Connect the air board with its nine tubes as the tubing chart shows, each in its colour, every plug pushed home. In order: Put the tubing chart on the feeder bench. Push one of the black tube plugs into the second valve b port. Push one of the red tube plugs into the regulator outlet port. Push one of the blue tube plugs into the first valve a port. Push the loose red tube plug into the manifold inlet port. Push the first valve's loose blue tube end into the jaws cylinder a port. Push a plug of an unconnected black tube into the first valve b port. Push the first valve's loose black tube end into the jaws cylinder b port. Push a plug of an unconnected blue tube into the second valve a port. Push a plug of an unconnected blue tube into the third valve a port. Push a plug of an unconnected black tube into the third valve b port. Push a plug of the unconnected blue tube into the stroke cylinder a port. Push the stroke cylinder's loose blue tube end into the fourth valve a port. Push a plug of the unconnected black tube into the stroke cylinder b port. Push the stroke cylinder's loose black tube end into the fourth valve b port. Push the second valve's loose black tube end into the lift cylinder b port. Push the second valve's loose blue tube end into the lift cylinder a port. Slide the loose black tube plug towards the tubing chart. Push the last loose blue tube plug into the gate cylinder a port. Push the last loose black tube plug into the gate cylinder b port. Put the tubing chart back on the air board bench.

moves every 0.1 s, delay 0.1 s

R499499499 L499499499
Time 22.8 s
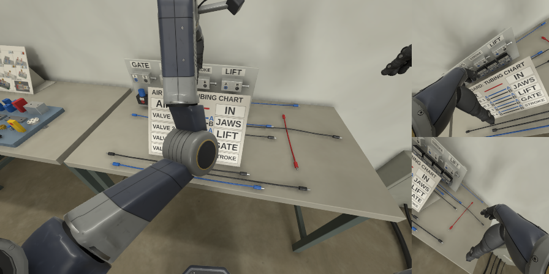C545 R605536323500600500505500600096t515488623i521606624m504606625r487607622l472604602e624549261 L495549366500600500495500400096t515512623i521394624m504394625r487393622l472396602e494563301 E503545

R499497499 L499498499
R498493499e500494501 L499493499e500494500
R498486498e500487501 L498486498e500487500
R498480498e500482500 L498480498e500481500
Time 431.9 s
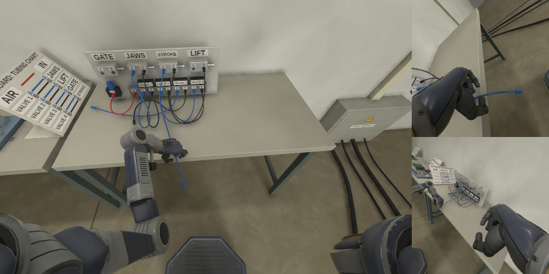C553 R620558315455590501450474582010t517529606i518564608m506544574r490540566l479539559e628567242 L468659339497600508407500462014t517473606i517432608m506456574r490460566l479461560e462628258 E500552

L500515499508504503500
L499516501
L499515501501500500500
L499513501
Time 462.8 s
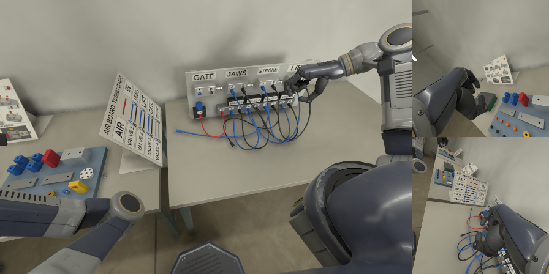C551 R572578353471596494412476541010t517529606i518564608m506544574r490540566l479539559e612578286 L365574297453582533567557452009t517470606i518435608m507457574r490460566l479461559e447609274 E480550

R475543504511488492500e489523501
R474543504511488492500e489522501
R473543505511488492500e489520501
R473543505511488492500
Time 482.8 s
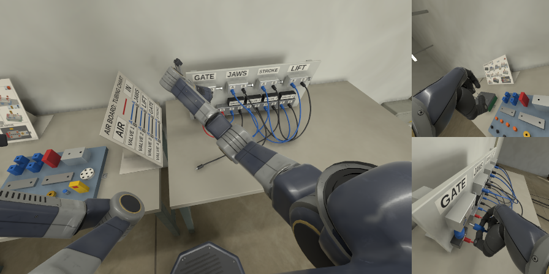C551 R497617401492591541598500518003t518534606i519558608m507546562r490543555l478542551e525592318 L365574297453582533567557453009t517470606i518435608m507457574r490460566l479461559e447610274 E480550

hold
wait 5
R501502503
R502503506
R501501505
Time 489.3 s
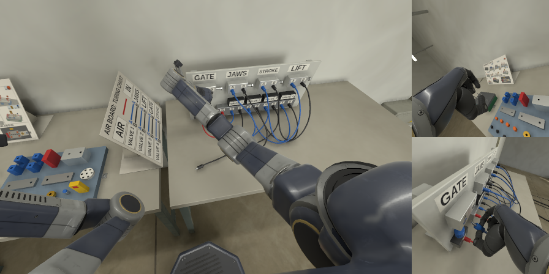C551 R497618401492591541598500520002t520534606i519557608m507546562r490544555l478542551e526593318 L365574297453582533567557453009t517470606i518435608m507457574r490460566l479461559e447610274 E480550

Rt502521488i505481486
Rt502520488
hold
hold
hold
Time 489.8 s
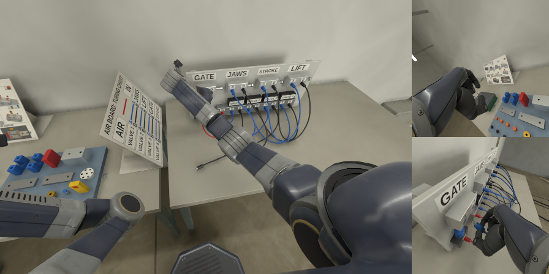C551 R497618401492591541598500520002t520535605i518557607m507546562r490544556l478542551e526593318 L365574297453582533567557453009t517470606i518435608m507457574r490460566l479461559e447610274 E480550

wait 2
R501506500
R501513501
R500515502500501500500
R500514503
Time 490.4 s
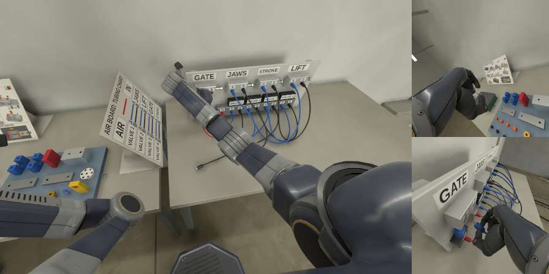C551 R497621401492591541598500520002t520535605i518557607m507546562r490544556l478542551e526594318 L365574297453582533567557453009t517470606i518435608m507457574r490460566l479461559e447610274 E480550

R501512502
R501511502
R500507504t500518490i504482487
R499502506t500514493i504485490m500500499r500500499l500500499
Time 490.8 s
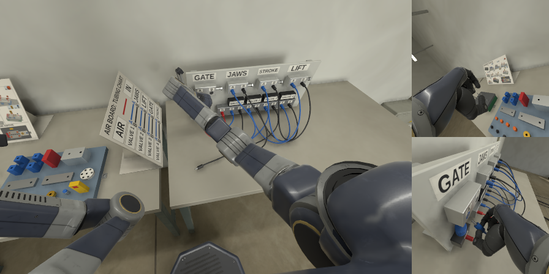C551 R497627403492591541598500519002t521535605i518557607m507546562r490544556l478542551e525594317 L365574297453582533567557453009t517470606i518435608m507457574r490460566l479461559e447610274 E480550

R498499508t499509496i502489493r500500498
R498498507t499508497i502490494r500500499
R499495504
R501493500m500500501l500500501
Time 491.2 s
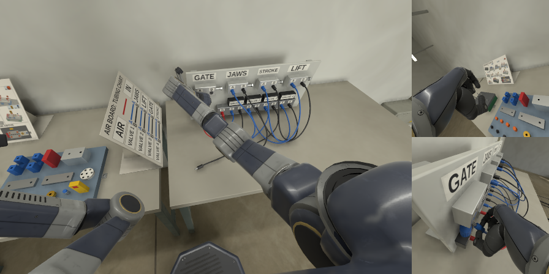C551 R496628407492591541598500519003t519534606i518557608m507546562r490544555l478542550e522590319 L365574297453582533567557453009t517470606i518435608m507457574r490460566l479461559e447610274 E480550

R501493498
R502494497
R502494497
R501494497
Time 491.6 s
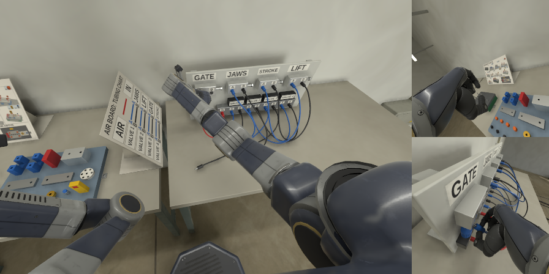C551 R496626407492591541598500519003t518533607i518557608m507546562r490544555l477542551e522589319 L365574297453582533567557453009t517470606i518435608m507457574r490460566l479461559e447610274 E480550

R501493497
R501492497t502512494i502489493r500500501
R501493497t503515492i503487491
R501494498t503517490i503485490
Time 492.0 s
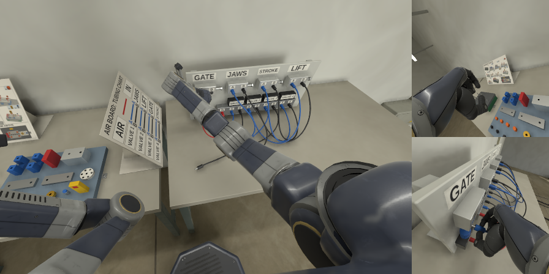C551 R496623406492591541598500519003t517534607i518557607m507546562r490544555l477542551e523590319 L365574296453582533567557453009t517470606i518435608m507457574r490460566l479461559e447610273 E480550

Rt503514492i503487492
Rt503516491i503485491
Rt503518489i503483489
Rt503520488i504482487
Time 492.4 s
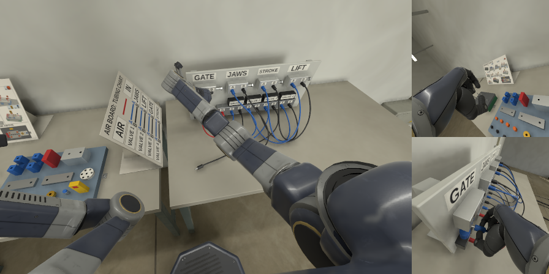C551 R497622406492591541598500519002t518534606i519557607m507546562r490544556l478542551e523589319 L365574296453582533567557453009t517470606i518435608m507457574r490460566l479461559e447610273 E480550

Rt504521487i504481486
hold
hold
hold
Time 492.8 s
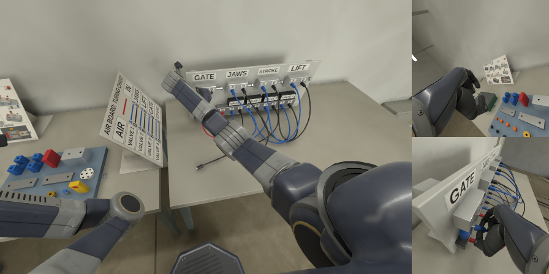C551 R496622406492591541598500519002t518534606i519557607m507546562r490544556l478542551e523589319 L365574296453582533567557453009t517470606i518435608m507457574r490460566l479461559e447610274 E480550

R502499494
R503499489501501500500
R503496488500502500500t503519488i504482488r500500499
R503493490500503500500t503520488i504482487
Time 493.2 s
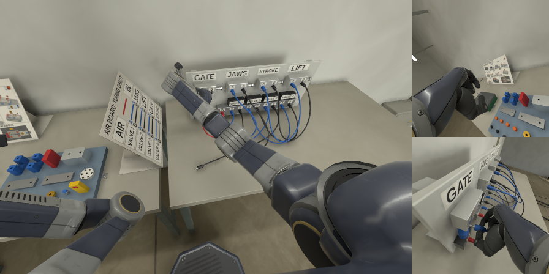C551 R497622404492591541598500519002t518534606i519557607m507546562r490544556l478542551e524592318 L365574296453582533567557453009t517470606i518435608m507457574r490460566l479461559e447610273 E480550

R503491494500504500500t502516491i503485490
R503490498500505499500t502511494i503489493m500500499r500500499l500500499
R501492499500504500500t502509496i502491495
Rl501500500
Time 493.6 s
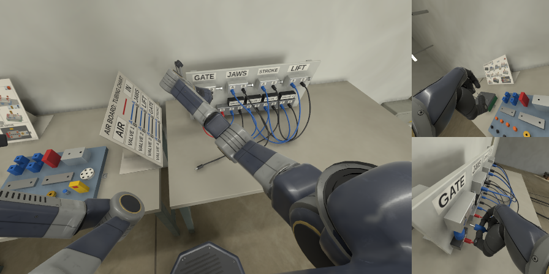C551 R498619402495590542599500513002t519534606i521557607m507546562r490544555l477542551e523591319 L365574297453582533567557453009t517470606i518435608m507457574r490460566l479461559e447610274 E480550

R501499499i496490494
Ri499490494m500500501r500500501
hold
hold
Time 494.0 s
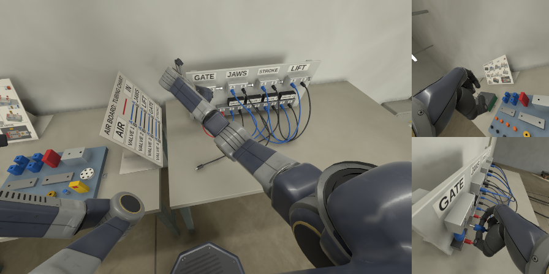C551 R498618402495591542599500511003t519534606i520557607m507546562r490544555l478542550e523590319 L365574297453582533567557453009t517470606i518435608m507457574r490460566l479461559e447610274 E480550

Rt502510495i501491496
hold
hold
hold
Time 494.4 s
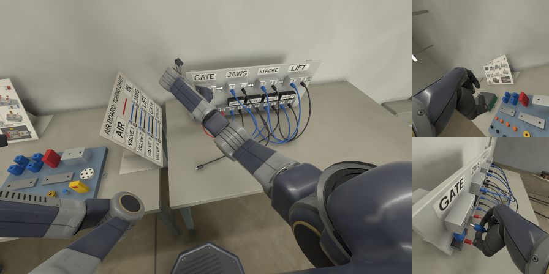C551 R498618402495591542599500511003t519534606i518558608m507546562r490543556l478542551e523590319 L365574297453582533567557453009t517470606i518435608m507457574r490460566l479461559e447610274 E480550

R498500500
R496501502
R497500503
R500499503
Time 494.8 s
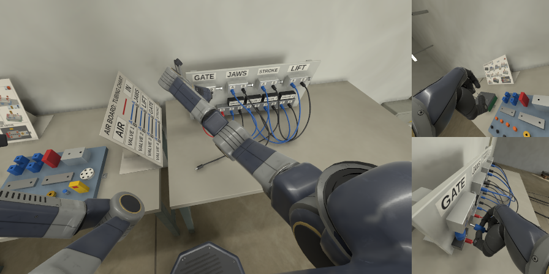C551 R497618402495591542599500511003t519534606i518558608m507546562r490543556l478542551e522589319 L365574297453582533567557453009t517470606i518435608m507457574r490460566l479461559e447610274 E480550

R501498502
R501498501
R500499502
R500499502
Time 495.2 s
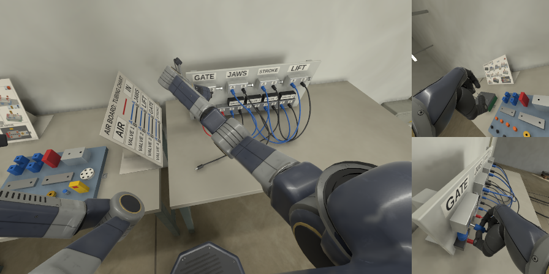C551 R497618404495591542599500511003t519534606i518558608m507546562r490543556l478542551e521587320 L365574297453582533567557453009t517470606i518435608m507457574r490460566l479461559e447610274 E480550

R500497501
R500495501t501511495i502490494
R500495501t502513493i503488492
R500495501t502515492i503486491
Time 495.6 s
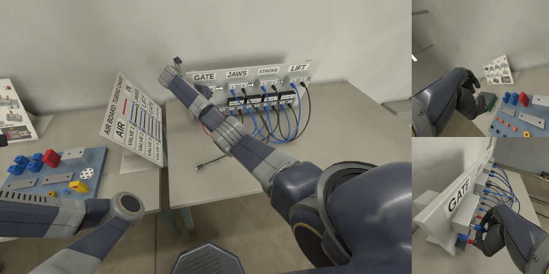C551 R497618405495591542599500511003t519534606i518558608m507546562r490543556l478542551e520586320 L365574297453582533567557453009t517470606i518435608m507457574r490460566l479461559e447610274 E480550

Rt503517490i504484489
Rt503519489i504482488
Rt503521487i504481487
hold
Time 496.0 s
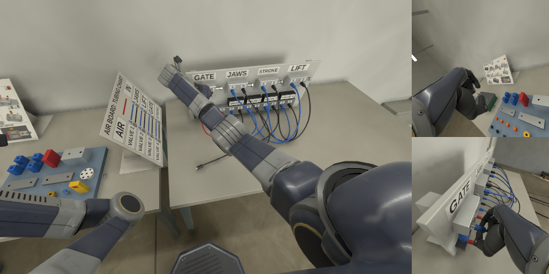C551 R497617405495591542599500511002t518534606i518557607m507546562r490543556l478542551e520585320 L365574297453582533567557453009t517470606i518435608m507457574r490460566l479461559e447610274 E480550

R500497500
R500497502500498500500
R500497505500496500500
R500497506
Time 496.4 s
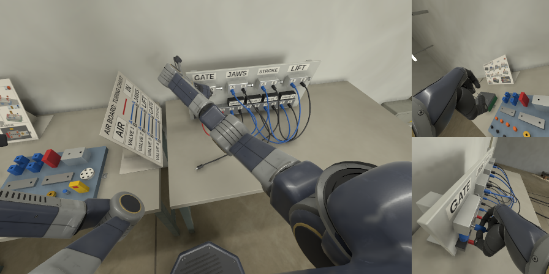C551 R497617406495591542599500511002t518535606i519558607m507546562r490543556l478542551e520585320 L365574297453582533567557453009t517470606i518435608m507457574r490460566l479461559e447610274 E480550

R499496506
R498496507
R497496508
hold
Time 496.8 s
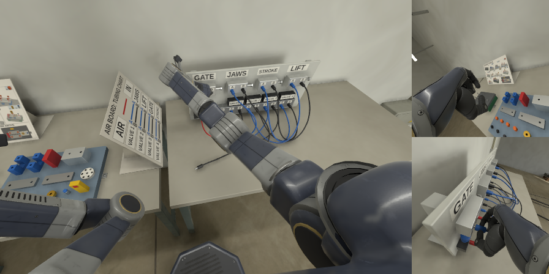C550 R496617408494591541599500514002t517535606i519558607m507546562r490543556l478542551e519583322 L365574297453582533567557453009t517470606i518435608m507457574r490460566l479461559e447610275 E480550

R497497505
R498498504
R499498505
R499497505501499500500
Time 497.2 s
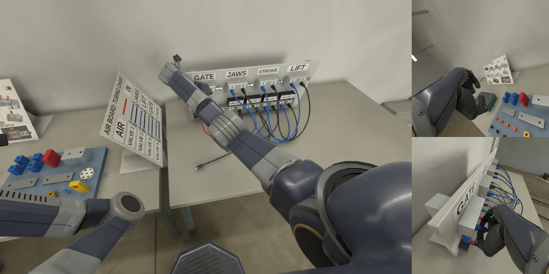C550 R496617409494591541599500514001t516535605i519558607m507546562r490543556l478542551e517581322 L365574297453582533567557453009t517470606i518435608m507457574r490460566l479461559e447610274 E480550

R500496505
R499496506
R498496505
R500497500
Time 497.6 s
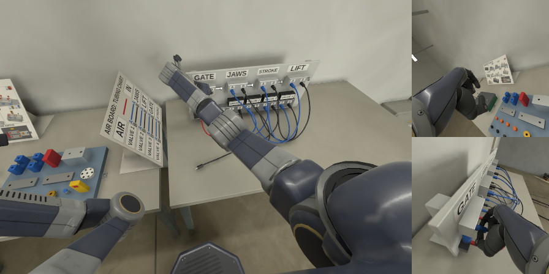C550 R496617410495591541599500514001t516535605i519558607m507546562r490543556l478542551e517580322 L365574297453582533567557453009t517470606i518435608m507457574r490460566l479461559e447610275 E480550

R501498496
R501498496
hold
R501497497
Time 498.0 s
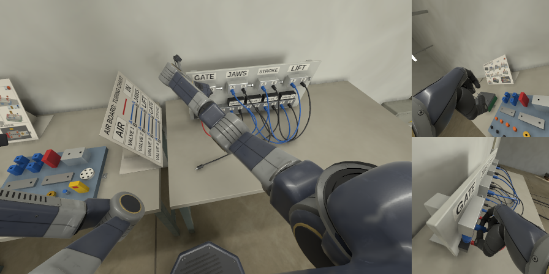C551 R496617408494591542599500514002t517535606i519558607m507546562r490543556l478542551e519583320 L365574297453582533567557452009t517470606i518435608m507457574r490460566l479461559e447610273 E480550

hold
hold
Rt502516491i503484490
Rt501506497i501494497
R501498497t500499500i500501500
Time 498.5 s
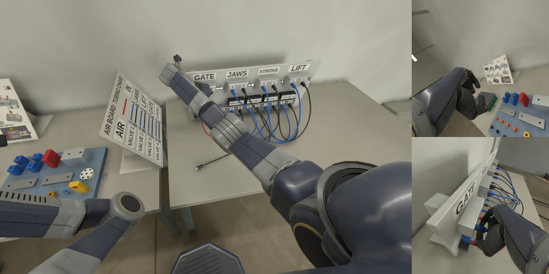C551 R496617408494591542599500515002t517535606i519558608m507546562r490543556l478542551e520584320 L365574296453582533567557453009t517470606i518435608m507457574r490460566l479461559e447610273 E480550

Rt500498500i500502500
Rt500497500i500503499
Rt500496500i500503499
Rt500496500i499504499m500499505r500498503l500498503
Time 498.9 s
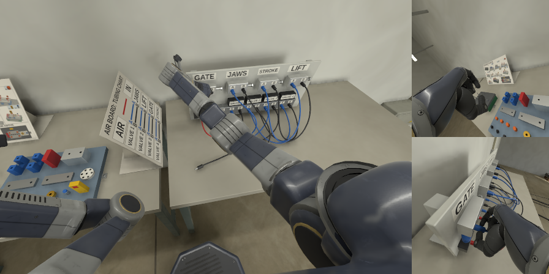C551 R496617408494591542599500515006t517533606i519561608m507546562r490543556l478542551e520584321 L365574296453582533567557453009t517470606i518435608m507457574r490460566l479461559e447610274 E480550

Rt500498500i499503500m500499506r500499503l501497505
Rm500500506r500498507l501497505
Rm500500506r500499503l501499505
R501497498m500499505r500497504
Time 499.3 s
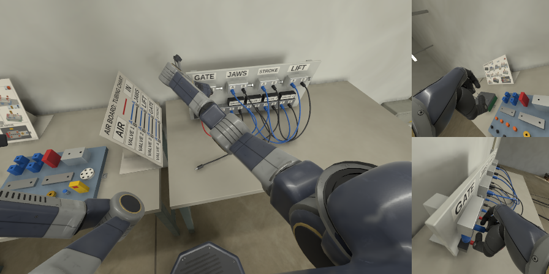C551 R496617408494591542599500515010t517529606i518564607m507545569r490541561l479539556e520584321 L365574297453582533567557453009t517470606i518435608m507457574r490460566l479461559e447610274 E480550

R502487493m500499504r500498503l500500503
R503477488500499500500m500499503r500499503
R504477481500494500500e516513501
R505482475500489500500r500501501e524522498
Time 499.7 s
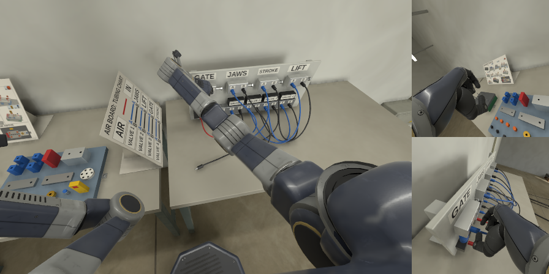C551 R497610404493591542599500517010t517529606i518565607m507543574r490539564l479539559e521585321 L365574297453582533567557453009t517470606i518435608m507457574r490460566l479461559e448610274 E480550

R505494474499485499500r500501501
R505503476499482499500
R504506476499481499500
R503505477500481500500
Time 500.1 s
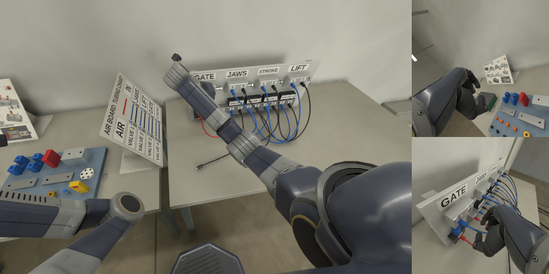C551 R498608395485591539593499537010t517529606i518565607m507543574r490540565l479539559e533597318 L365574297453582533567557453009t517470606i518435608m507457574r490460566l479461559e447610274 E480550

R502505477500481500500
R502506476499481499500
R503507476499482499500
R503507477500482500500
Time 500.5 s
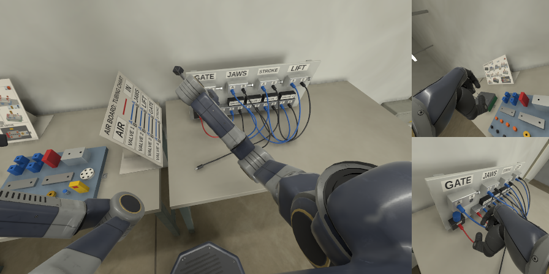C551 R499611383475591532576498565010t517529606i518565607m507543574r490540566l479539559e542608311 L365574297453582533567557453009t517470606i518435608m507457574r490460566l479461559e447610274 E480550

R502506477500481500500e520516483
R502505477499481499500
R503505478499481499500
R503505478500481500500
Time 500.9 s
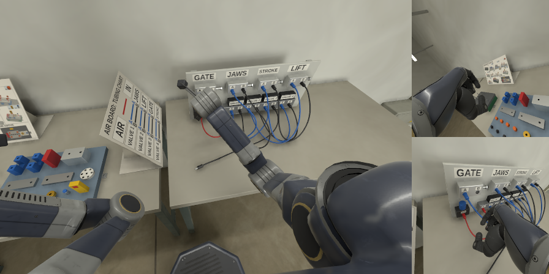C551 R499614372467592523554498584010t517529606i518565607m507543574r490540566l479539559e551616303 L365574297453582533567557453009t517470606i518435608m507457574r490460566l479461559e447610274 E480550

R503506478500482500500
R502506477499482500500
R502506477499481500500
R502506477499481499500
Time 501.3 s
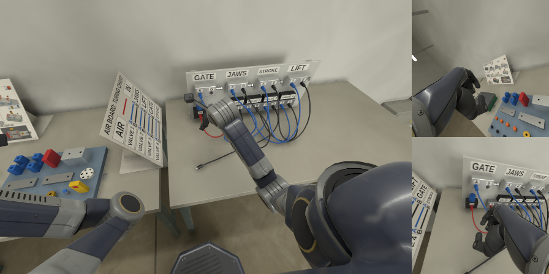C551 R500617362463592512527499596010t517529606i518565607m507543574r490540566l479539559e556622293 L365574297453582533567557453009t517470606i518435608m507457574r490460566l479461559e447610274 E480550

R502507478500481499500
R501509479500481500500
R501515480499482500500e506508477
R501521481499482499500
